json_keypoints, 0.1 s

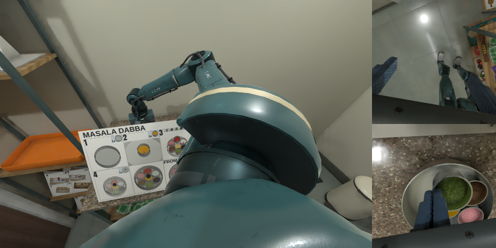R 453 -430 938, 1 0 -100, 70 71 1, 2. L 439 330 1263, 0 0 -100, 0 -100 0, 110. Base. Head -66 43. Camera 63 -76 1441, 30 -67 -68, -91 -41 0
{"right": {"points": [451.4, -430.2, 1058.0, 444.9, -438.1, 938.0, 460.5, -422.3, 938.1]}, "left": {"points": [438.8, 329.9, 1383.1, 439.0, 264.9, 1263.1, 438.8, 394.9, 1263.1]}, "base": [0.0, 0.0, 0.000], "head": [-1.152, 0.750]}

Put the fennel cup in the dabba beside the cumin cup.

{"right": {"points": [450.4, -430.6, 1044.0, 444.6, -437.8, 924.0, 459.0, -423.4, 924.1]}, "base": [-0.1, -0.1, 0.000], "head": [-1.149, 0.750]}
